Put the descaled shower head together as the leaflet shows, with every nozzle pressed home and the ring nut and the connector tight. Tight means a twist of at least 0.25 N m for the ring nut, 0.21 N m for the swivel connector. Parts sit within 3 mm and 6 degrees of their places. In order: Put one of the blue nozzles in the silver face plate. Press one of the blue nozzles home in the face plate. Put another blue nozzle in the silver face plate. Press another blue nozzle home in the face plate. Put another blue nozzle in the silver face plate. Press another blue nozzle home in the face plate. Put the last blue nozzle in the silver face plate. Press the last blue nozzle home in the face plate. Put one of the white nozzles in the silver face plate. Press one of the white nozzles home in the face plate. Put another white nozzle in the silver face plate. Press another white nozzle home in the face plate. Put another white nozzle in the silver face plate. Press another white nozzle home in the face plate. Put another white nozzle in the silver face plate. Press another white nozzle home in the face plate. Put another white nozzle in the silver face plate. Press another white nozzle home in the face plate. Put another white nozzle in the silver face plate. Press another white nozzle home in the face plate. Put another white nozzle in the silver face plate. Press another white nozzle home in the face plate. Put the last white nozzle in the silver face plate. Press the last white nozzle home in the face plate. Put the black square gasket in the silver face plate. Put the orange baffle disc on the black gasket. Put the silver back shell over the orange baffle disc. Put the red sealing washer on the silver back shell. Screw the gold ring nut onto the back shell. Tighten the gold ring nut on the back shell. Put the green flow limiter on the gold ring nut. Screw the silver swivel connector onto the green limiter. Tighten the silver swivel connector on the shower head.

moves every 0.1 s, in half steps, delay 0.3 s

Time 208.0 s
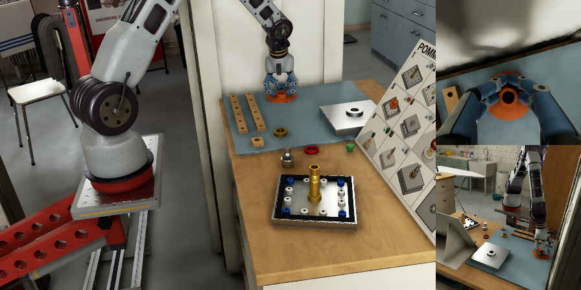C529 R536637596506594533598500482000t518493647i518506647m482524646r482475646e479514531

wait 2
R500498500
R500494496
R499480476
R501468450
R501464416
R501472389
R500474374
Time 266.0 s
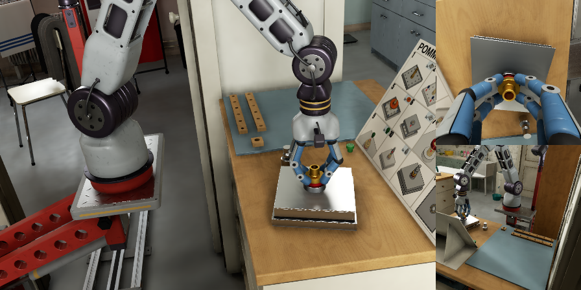C529 R536625445501600500400501509017t519485647i518518646m482518647r482484646e471498466

R500498500t500502499i500497499m500497499r500502499
Rt500499500i500500499m500499500r500499500
Rm500501500
Ri500501500
Rt500499500m500501500r500499500
R500498500500492500500t500497500i500503500m500503500r500497500
R500500500500454500500t500492499i500507499m500506499r500493499
R500500500500414500500t500491499i500509500m500509499r500490499
R500500500500394500500i500506500m500506499r500494500
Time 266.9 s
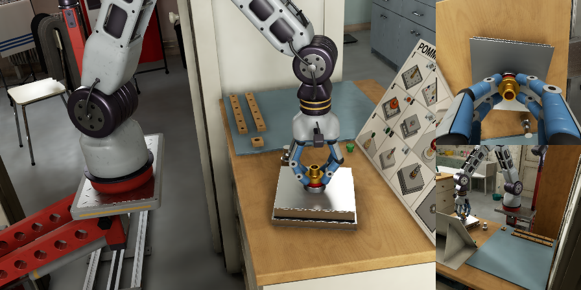C529 R536625445500600500400500509022t519482647i518520647m482520647r482482647e471498466

R500500500500390500500i500502500m500502500
R500500500500390500500t499500500i500499500m500499500
R500500500500390500500
R500500500500388500500
R500500500501388502500
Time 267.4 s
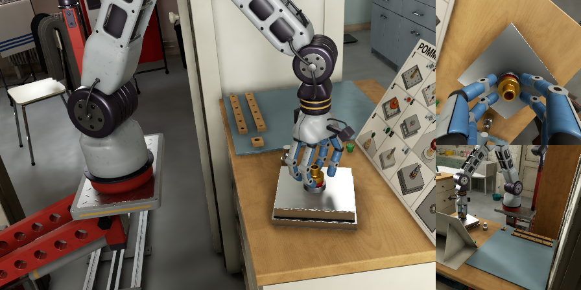C529 R537625445500600500426500433039t519473646i518528646m482528646r482473646e471498467

R500500500501390502500
R500500500500390500500
R500500500500390500500
R500500500500390500500
R500500500500390500500
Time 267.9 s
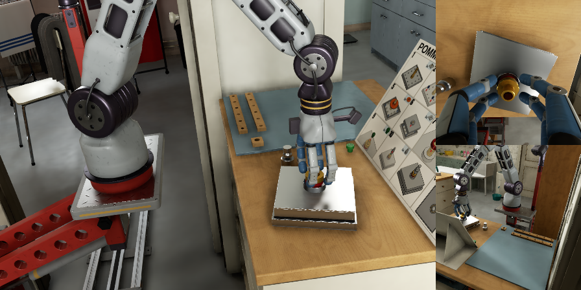C529 R537625445500600500519500402037t518474646i518527646m482527646r482473647e471498467

R499500498501390502500
R500500500501390502500
R500500500500396500500
R500500500500434500500
hold
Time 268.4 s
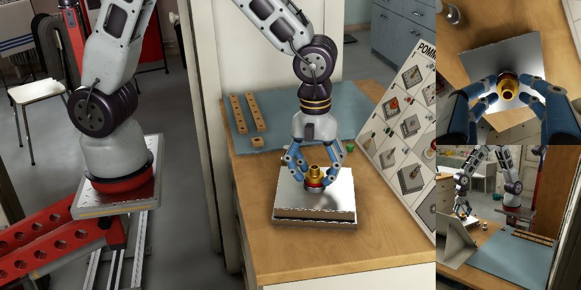C529 R536625445500600500594500465037t518474646i518527646m482527646r482473647e471498467

hold
R500500500500500500500
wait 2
Rt500501500i500499500m500499500r500502500
R500502500t500504500i500495500m500495500r500505500
Rt500504500
Rt500504500i500495500m500495500r500505500
Rt500504500i500495500m500495500r500505500
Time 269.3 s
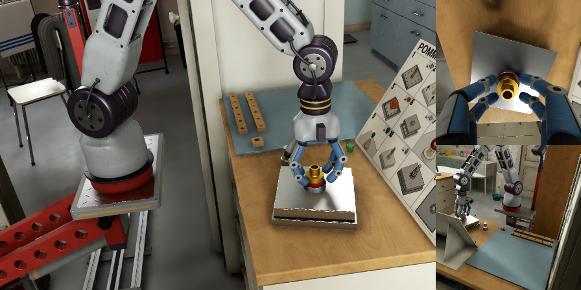C529 R537625445500600500600500504037t518474646i518527646m482527646r482474647e471498467

Rt500504500i500496500m500495500r500505500
Rt500499500i500495500m500495500r500505500
Ri500495500m500495500r500500499
Ri500501500m500495500
R500500500500506500500t500507498i500493497m500494497r500509497
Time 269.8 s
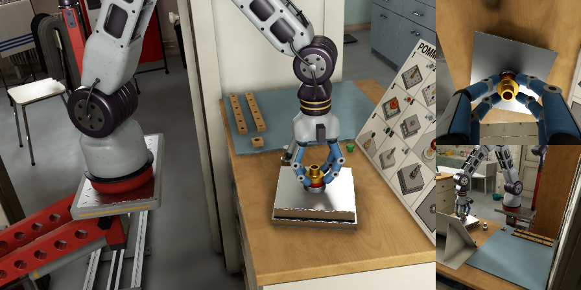C529 R536625445500600500600500504024t518479647i518519646m482519646r482481647e471498467

R500500500500540500500t500514496i500485494m500486494r500519494
R500500500500578500500i500484494
R500500500500596500500
R500500500499598498500t500511496i500483493m500484493r500518493
R500500500499598498500t500513495i500481492m500482492r500520492
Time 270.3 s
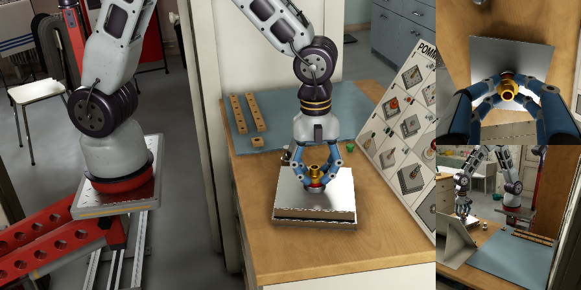C529 R536625445500600500599500484019t518481646i518516646m482515646r482483646e471498467

R503500501500598500500t500514494i500479490m500480490r500522490
R503500501500598500500m500480491
R503498501499600498500i500479491
R503498501499600498500t499513495
R503498501499598498500
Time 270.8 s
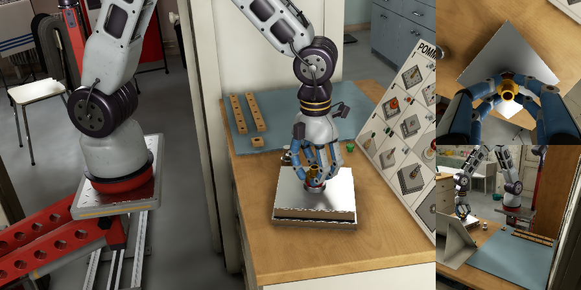C529 R536625445500600500548500412017t519483645i518516645m482515645r482484646e471498466

R503498501499598498500
R503498501499592498500
R504498500500558500500
R504498500500522500500
hold
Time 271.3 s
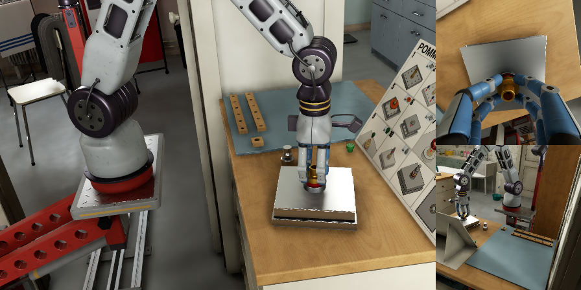C529 R536625445500600500460500408017t519483645i518516646m482515646r482484646e471498466

hold
R504498498499534498500
R504498498499568498500
R504498498500584500500
R504500500500580500500i501479491m501479490r501521491
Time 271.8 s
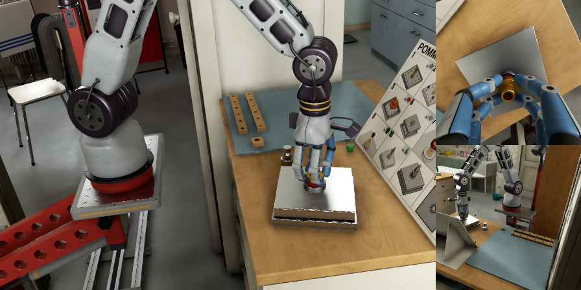C529 R536625445500600500443500418017t519483645i518516646m482515646r482484646e471498466

R504498498499550498500
R504498498499520498500i501479491m501479490r501519492
hold
hold
Rt499510496i501484493m501484493r501514494
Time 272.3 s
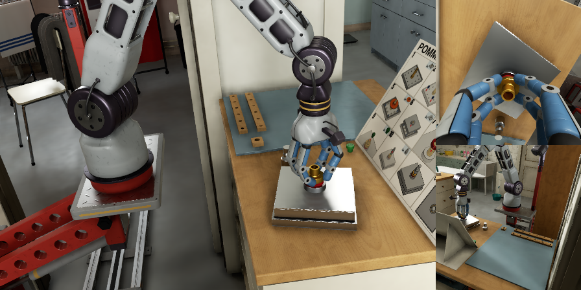C529 R536625446500600500407500463018t519482646i518516646m482515646r482486645e471498466

R504496498t500503499i500494498m500494498r500505498
Rt500499500i500501500m500499500r500501500
Rm500500499r500500499
Rt500499500m500500499
Rt500499500i500500499r500500499
Rt500497500i500502500m500501500r500498500
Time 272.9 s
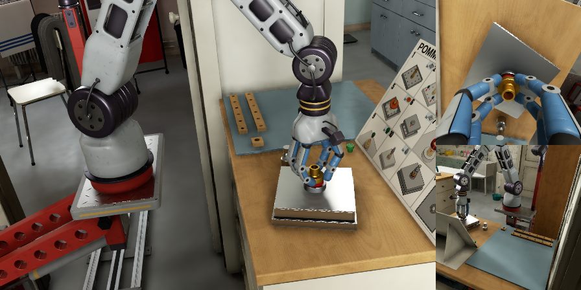C529 R536625446500600500407500464020t519482646i518518646m482517646r482484646e471498466

Rt500493500i500507500m500507500r500492500
Rt500492500i500510500m500510500r500488500
Ri500508500m500510500
Ri500503500m500505500r500495500
R500488500497494499500t499500500i500499500m500499500r500500501
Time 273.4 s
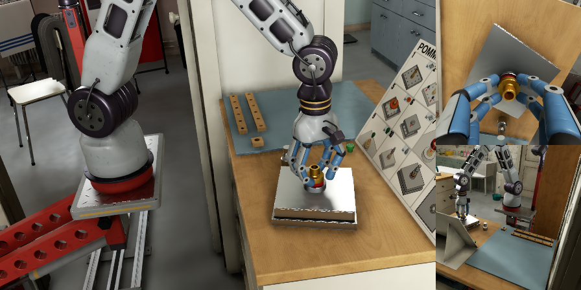C529 R537625445501600500406501465031t519476646i518523646m482522646r482479646e471498466

R499462503495488498500t500505499i500491498m500491498r500508499
R496444513488472495500t500500501i500499500m500500501r500500501
R492440529481448490500t500502501i500499501m500499501r500502501
R489454544478434484500t500504499i500494499m500494499r500506498
R487476557478428480500t500501500i500500501m500499500r500501500
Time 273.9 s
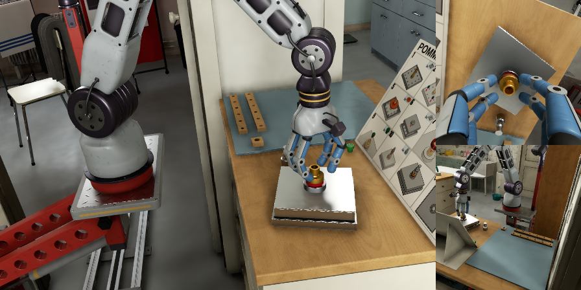C529 R536620446502600497409501458034t518475646i518524646m482525645r482475646e468496468

R493494560481428476500i500501500
R505500558484428474500
R513504547488438477500
R513504534493454483500
R511502521498468488500
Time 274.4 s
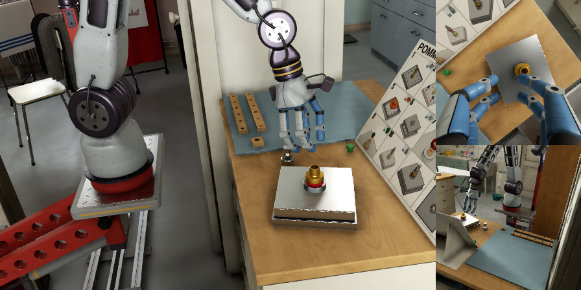C529 R535612458525596486451501413033t518475646i518524646m482524646r482476646e452488478

R509502518501472488500
R509502518501472488500
R511502517499474489500
R510502515499478489500
R506502512500480491500
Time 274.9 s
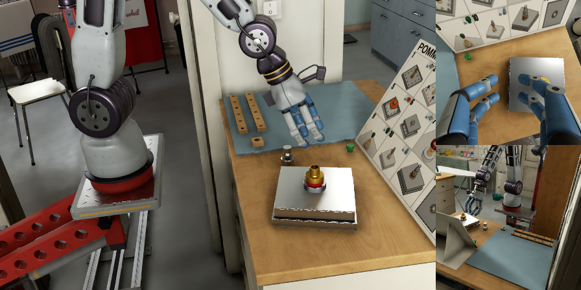C529 R539612466543590495486501401034t518475647i518525646m482525646r482475647e448487479

R508500511501480493500
R508500511503480492500
R508500511502480490500
R510500511500480491500
R510500511500480491500
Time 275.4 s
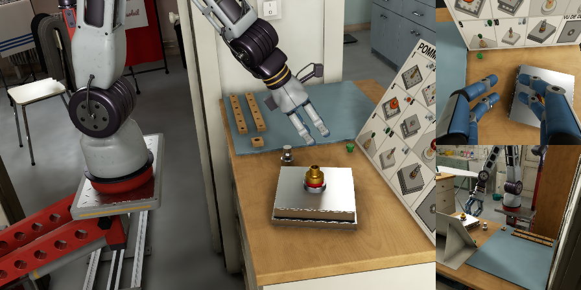C529 R541613470550586503506500400034t518475647i518525646m482525646r482475647e448487479

R512500514503474489500
R521502523505460484500
R531504529507448478500
R544508540510444477500
R562510554514444479500
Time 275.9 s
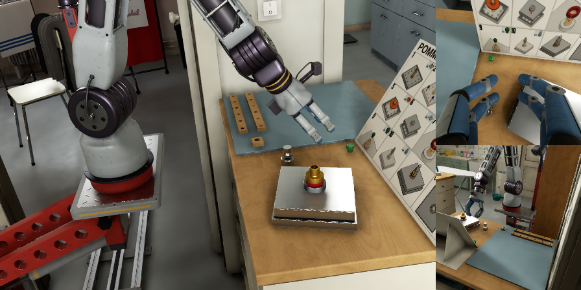C529 R544613474556581516527500404034t518475647i518525646m482525646r482475647e450488477

R578520568509462486500
R587530576503484494500
R577548570
R558566551
R533566528
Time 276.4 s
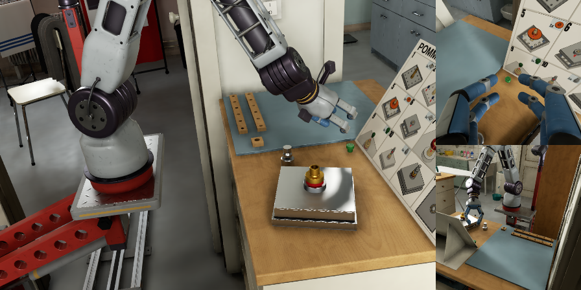C529 R560616489555570546564499423034t518475647i518525646m482525646r482475647e468495471

R514554511
R504532503
hold
hold
hold
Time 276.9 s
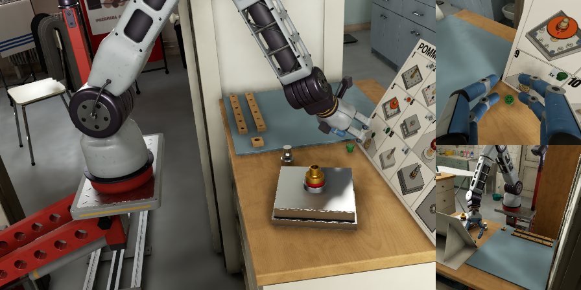C529 R571631498555569546564500423034t519475647i518525646m482525646r482475647e486506475

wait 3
R499512498
R498522496
R498526496
R499520498
R500514500
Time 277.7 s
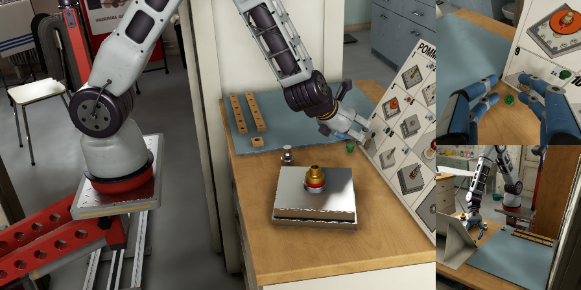C529 R571632498555569546564499423034t518475647i518525646m482525646r482475647e487508475

hold
hold
hold
R500500500501500502500t500503500i500497500m500497500r500503500
R500502500t500505500i500496500m500495500r500505500
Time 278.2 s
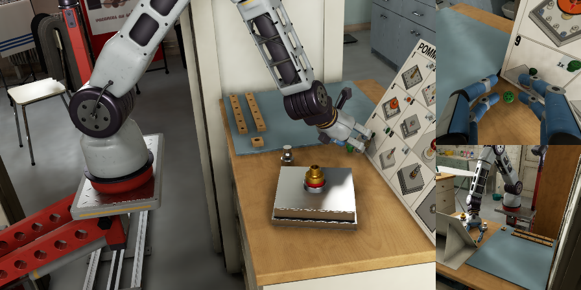C529 R570637498555569546564500423034t519475647i518525646m482525646r482475647e490510474

Rt500505500i500496500r500505500
Rt500505500i500496500m500495500r500505500
Rt500505500i500496500m500495500r500505500
Rt500505500i500496500m500495500r500505500
Rt500505500i500496500m500495500r500505500
Rt500505500i500496500m500499500r500501500
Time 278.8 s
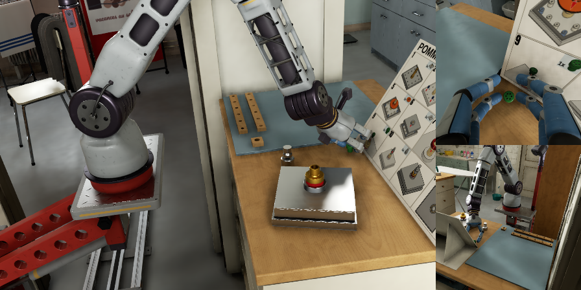C529 R570637498555570546564500423024t518481647i518521646m482520646r482480647e491511474

Rt500505500i500496500m500500499
Rt500505500i500496500m500500499r500500499
Rt500505500i500496500
Rt500505500i500496500
Rt500504500i500496500m500501500
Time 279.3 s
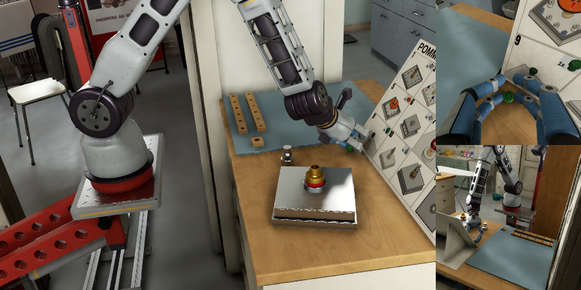C529 R570637498555570546564500423010t519489647i518515646m482517647r482483647e491511474

Ri500496500
Ri500495500
Ri500495500
Rt500503498i500497498m500497499r500503499
Rt500505498i500495497m500494498r500505498
